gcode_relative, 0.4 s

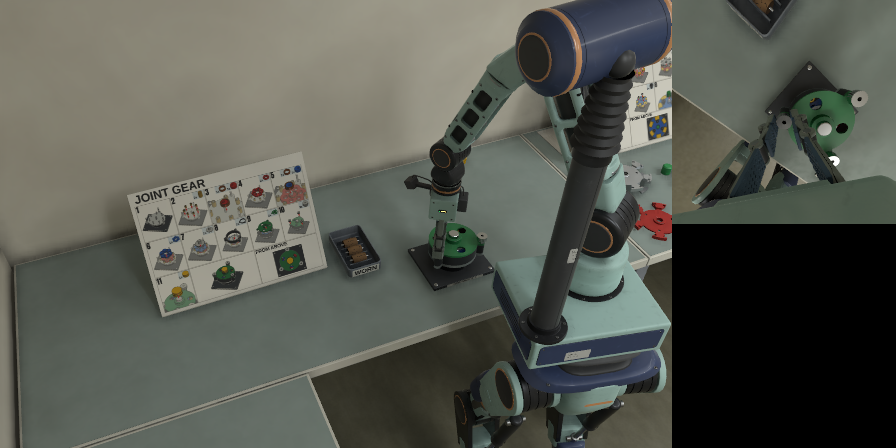R 280 225 108, 1 0 -100, 93 -37 1, 24. Base. Camera -816 629 1224, 73 -11 -67, -16 -99 -2

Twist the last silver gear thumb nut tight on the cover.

G91 G1 X0.0 Y0.0 Z0.0 A0.1 B-0.1 C-0.2 S38.9
